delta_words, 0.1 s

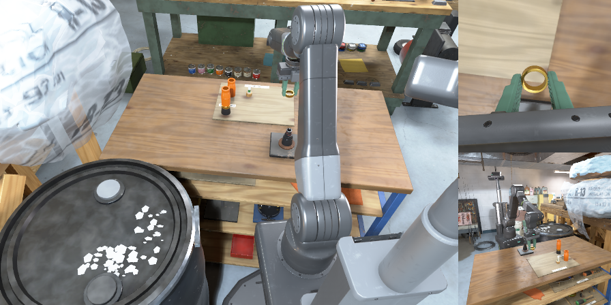R 233 753 1003, 0 100 1, 99 0 10, 34. Base. Camera 1725, 0 74 67, 100 0 0

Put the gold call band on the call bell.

R left 7 near 49 tipaway 0 close 34 B500500500
